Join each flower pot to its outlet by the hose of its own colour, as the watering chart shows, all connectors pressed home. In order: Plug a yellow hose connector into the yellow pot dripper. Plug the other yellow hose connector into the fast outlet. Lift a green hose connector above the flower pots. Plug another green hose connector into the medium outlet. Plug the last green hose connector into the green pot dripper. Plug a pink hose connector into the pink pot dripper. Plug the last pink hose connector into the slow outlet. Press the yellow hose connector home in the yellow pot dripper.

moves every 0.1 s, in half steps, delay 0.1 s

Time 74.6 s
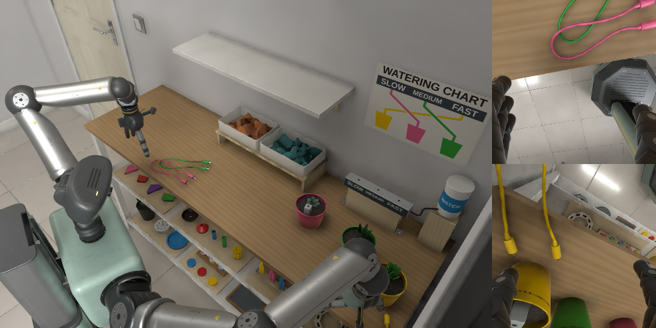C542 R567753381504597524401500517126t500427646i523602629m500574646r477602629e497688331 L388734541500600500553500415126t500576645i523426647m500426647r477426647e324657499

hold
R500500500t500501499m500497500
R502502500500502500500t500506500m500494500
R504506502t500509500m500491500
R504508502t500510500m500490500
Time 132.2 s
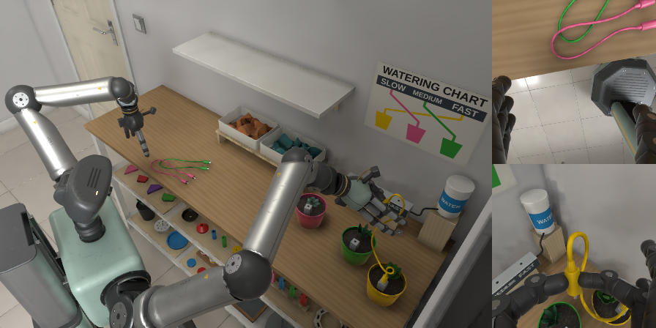C542 R588696422586551503503501400007t500486629i523578645m500511630r477577645e494672356 L388734541500600500553500415126t500576645i523426647m500426647r477426647e324657499

hold
hold
R495498492500498496500
R487496485501494492500
R478494474501490488500
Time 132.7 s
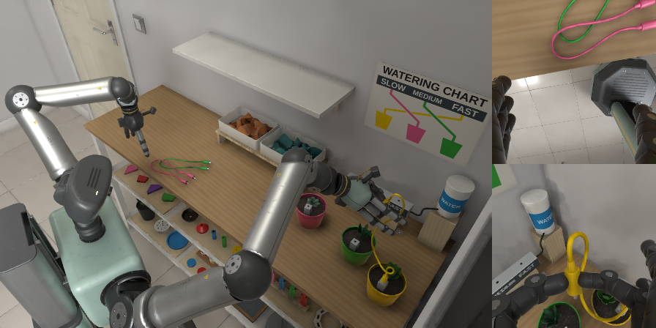C542 R587696422587550504504500400007t500486629i523578645m500511630r477577645e494672355 L388734542500600500553500415126t500576645i523426647m500426647r477426647e323657499

R469496465501486484500
R463496459502482480500e490522403
R460498454500482476500
R458500452500480476500
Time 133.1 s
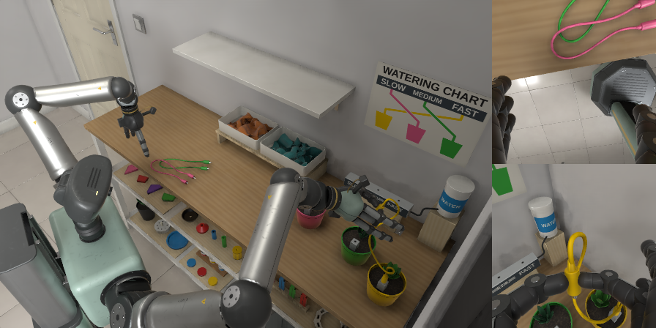C542 R580695415592537514515500401007t500486629i523578645m500511630r477577645e491677332 L388734541500600500553500415126t500576645i523426647m500426647r477426647e324657499

R460500452502480476500
R462500453502480476500
R462502455502480478500
R460500454506482480500
